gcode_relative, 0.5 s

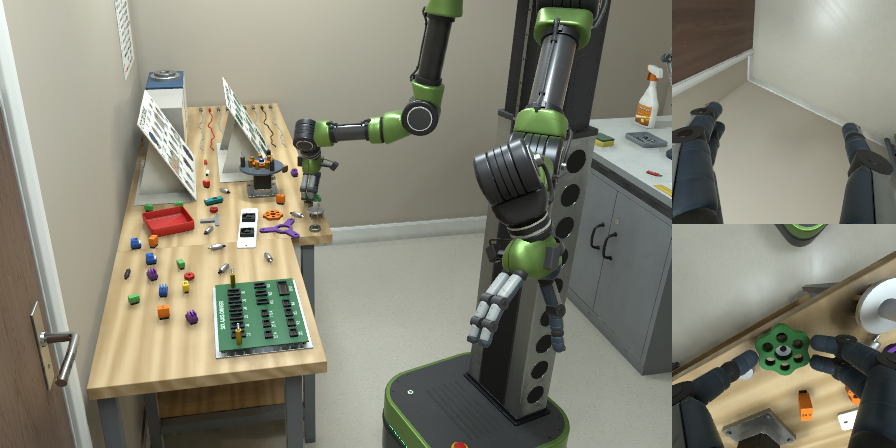R 329 -499 824, 2 3 -100, 62 78 3, 51, tips 0 -35 132, 12 34 133, -12 33 133. L 532 686 1111, 33 34 -88, -94 6 -33, 126, tips 0 75 145, 12 -74 147, -12 -74 147. Base. Camera 1101 1258 1654, -40 -81 -43, -90 44 1

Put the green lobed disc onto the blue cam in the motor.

T1 G91 G1 X0.7 Y-0.1 Z-0.8 A0.0 B0.0 C0.0 S44.0
T1 M100 (thumb) 0.0 5.2 -2.0
T1 M100 (index) 0.0 -5.3 -2.1
T1 M100 (middle) 0.0 -4.3 -2.1
T2 G91 G1 X0.1 Y0.0 Z-0.9
